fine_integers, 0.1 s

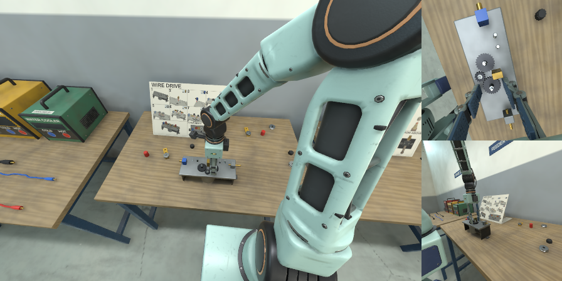R 344 163 116, 0 0 -100, 100 1 0, 50. Base. Camera -3 143 692, 64 6 -76, 10 -100 0
34414,16316,11619,22047,22345,-18,4976,0,0,0

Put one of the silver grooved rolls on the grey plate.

34891,14555,14319,22047,22343,8,4975,-8,10,0
